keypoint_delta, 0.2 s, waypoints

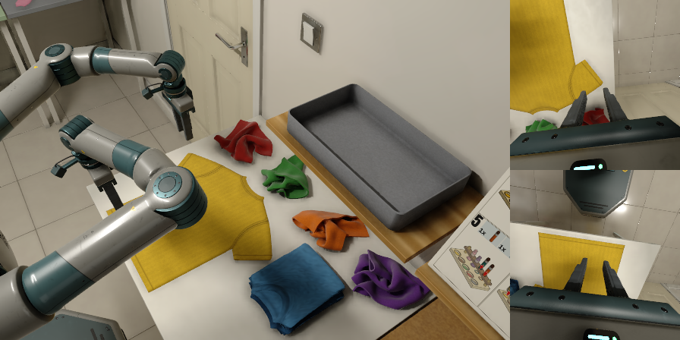R -386 963 796, 10 99 4, -54 1 84, 38. L -227 981 1100, 5 100 4, -57 -1 82, 41. Base. Camera 1115, 0 73 69, 100 0 0

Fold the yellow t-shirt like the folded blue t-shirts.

R470520543491502497491501497 L503523507497500489489499495 B500500500
